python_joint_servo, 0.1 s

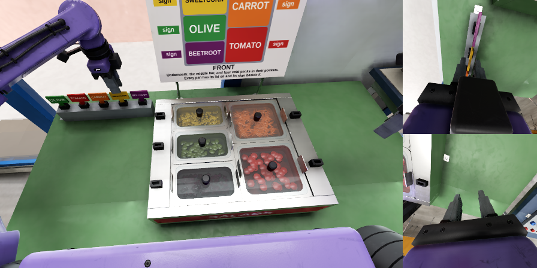R joints 123 103 83 119 30 155 -78, 338 -471 993, 0 0 -100, 50 -87 0, 40. L joints 100 40 83 76 -46 -112 -19, 598 244 923, 1 0 -100, -100 0 -1, 21. Torso joints 661. Base. Head -4 58. Camera 119 -5 1362, 53 -4 -85, -7 -100 0
right.servo_j([2.144, 1.792, 1.453, 2.068, 0.531, 2.705, -1.367])
right.gripper.move(0.040)
left.servo_j([1.752, 0.706, 1.453, 1.323, -0.805, -1.952, -0.326])
left.gripper.move(0.021)
torso.move(0.661)
base.move(0.000, 0.000, 0.000)
head.move(-0.071, 1.012)

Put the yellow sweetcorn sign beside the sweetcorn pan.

right.servo_j([2.138, 1.788, 1.464, 2.068, 0.524, 2.717, -1.373])
left.servo_j([1.749, 0.705, 1.465, 1.321, -0.803, -1.964, -0.319])
torso.move(0.658)
head.move(-0.071, 1.010)
